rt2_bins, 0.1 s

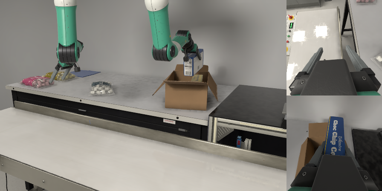R 515 -277 359, 83 -11 -54, -13 -99 0, 54. L 180 422 258, 10 62 -78, 99 -16 0, 80. Base. Camera -1082 -534 581, 91 32 -27, 33 -94 -1

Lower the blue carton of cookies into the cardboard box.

0 126 140 114 128 131 139 86 128 128 128 128 128 128 0 128 128 128
